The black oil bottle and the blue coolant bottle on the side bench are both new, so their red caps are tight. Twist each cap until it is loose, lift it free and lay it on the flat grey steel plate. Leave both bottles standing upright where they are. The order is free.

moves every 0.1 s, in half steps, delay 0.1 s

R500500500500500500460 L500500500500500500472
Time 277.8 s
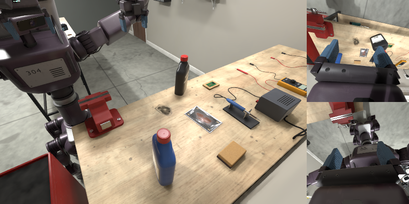C541 R401533383498600501414499449094e353524323 L476544439500600499587500549094e478540518

R505506495500498498460e493496497 L500498498494502508500
R516514488499496494460e483492496 L499496496486506518500e500518508
R524524480498492490500e475490491 L501492494476510528500e503530512
R529528477497490488460e473490490 L502490491467516536500e501536514
R532534472497488486460e469492489 L502490489462518540500
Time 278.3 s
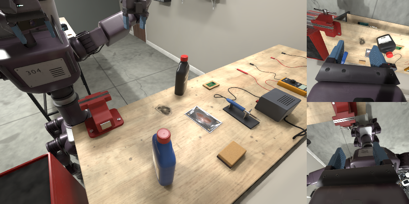C541 R405536380503600500416502446067e350523322 L476542438485598488588519543066e478543519

R537538465496488482460e471496488 L502488483459520543500e496530517
R540542462494486481460e480512484 L503486479456520541500e504538507
R546546460494486483469e495530481 L506488472456520539500e508540500
R552546459494486483500 L510490463453522538500e506528501
R548542460494486481500 L509490459450522534500e506520499
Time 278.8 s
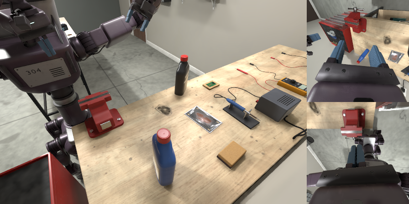C541 R416547371517598497424511436000e345525318 L478539434448576461579560513066e478552522

R534530471494488483500 L506490464455518527500e505512497
R524522480496492491500 L505496470469512517500
R517518486497494495500 L506500472478508509500
R514514489497496495500 L505500476479508507500
R510512491496496493500 L503498479479508507500
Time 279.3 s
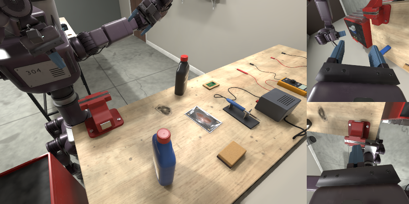C541 R423554365527596495431516430000e345532315 L480537426431551449567572482066e480555521

R512514489497496495500 L505500478481508508500e516520482
R515518486499496494500 L507502470481508506500e526538471
R519518485498494492500 L509502461479510505500e534546459
R517516486496494493500 L510500455476510502500e535540455
R517518484494494493500 L509502453474512502500e534538453
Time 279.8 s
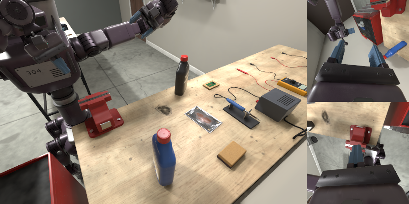C541 R427557362533594494435518426000e345535313 L482537419424537447560571463066e485561515

R519516485496494493500 L509502451473512500500e534534451
R523524482496494491500e501516494 L512508444475512498500e531524448
R527528475496494491500e502526489 L513512433476512493500e530510444
R529528475493492489500 L512512429477514489500e527498440
R525522482493492489500 L510512438479512489500e524488443
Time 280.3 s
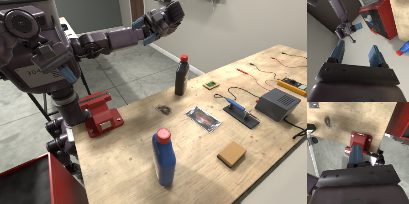C541 R433563357540591492440519422000e344539312 L484539405419528449556559442066e493567502

R523518482494494491500 L510510446485510487500e518482453
R519516483496494493500 L509510453489510486500e513472458
R519520483496494493500 L510512455490510484500e513478458
R520516481496494493500 L511510452490510484500e517492449
R519520483494496493500 L510514455494510483500e518502444
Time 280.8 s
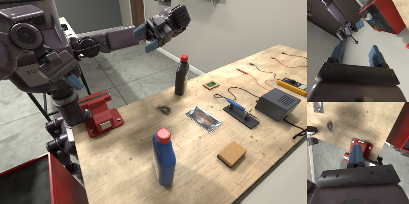C541 R438567353548587490447520418000e344544311 L487542392417532454556543429066e498562489

R522516480494496493500 L513512452495512481500e518504438
R519512485494494491500 L511508458495514479500e516508435
R517516486496494493500 L507510461495514479500
R522518480496494493500 L510512455496516476500
R528530477494494491500 L512520444501520469500
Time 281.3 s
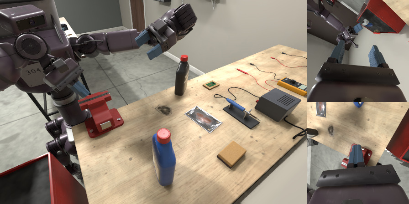C541 R443572348553584489452519415000e344548310 L489544381419544462553530421066e502564473

R532528472491492488500 L513520433504526462500
R534532469489490486500 L511520432506532455500
R538534469488490484500 L511518434509538453500e493468381
R536536469488490484500 L511516442510536457500e487450402
R531532472491492488500 L512514454511530467500e484442432
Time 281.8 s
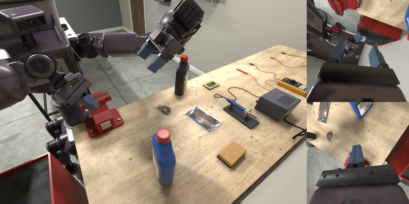C541 R452580341563576486460517410000e345555309 L492550365432572486538518409066e503564444

R526520478491494490500 L510506465508526472500e481430455
R523518484491494490500 L510502471508524473500e479418464
R524524478492494492500 L511508469509524475500e475418465
R525530474494494491500 L512514464511524477500e472424461
R526522478492496492500 L514508470509524477500e468426458
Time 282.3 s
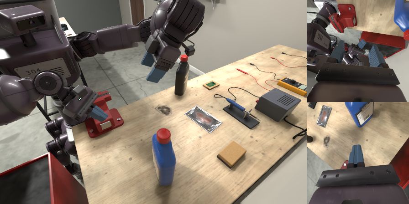C541 R459587334570570485467513407000e346561308 L495552355450586507520519404066e498546430

R523522482491496490500 L512504473509526477500e460430452
R526522478491494490500 L512506464511532475500e451432440
R527532475491494490500 L513512458513536474500e444442427
R534534469489494488500 L517516443511546475500e436460412
R542532468487492487500 L522514425504560474500e426482396
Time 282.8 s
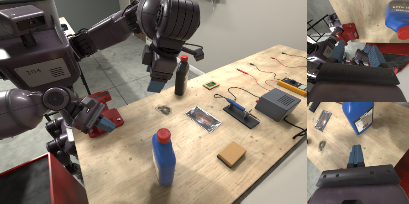C541 R466593329577562483472508404000e347568309 L498554346473593526498526404066e487529416

R542534470487492487500 L520518409493570479500e430508395
R542530470489494488500 L518526399478576487500e443526413
R540534476492496492500 L519544403468574495500e468538442
R541520484494498493500 L516554412459566501500e492534473
R533520492495500497500 L511562434464550504500e513538493
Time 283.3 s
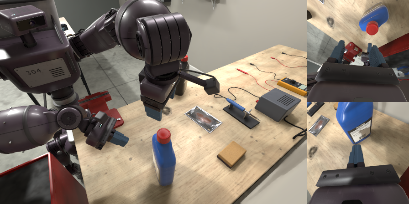C541 R477601322583553482478501402000e351574312 L504560324501598518445516418066e472530394

R531514491 L511562450472534504500
R521510493500500500500 L507552470482518504500
L504524489
R500496502
hold
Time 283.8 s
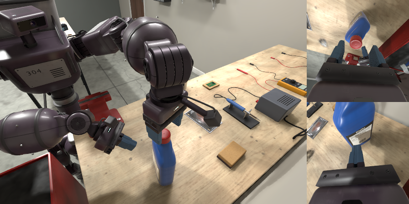C541 R482603320583552482478500402000e357577314 L506572315500600501428501430066e475537393

L501508498500500500500
R502502500 L501506498
hold
R500494502
hold
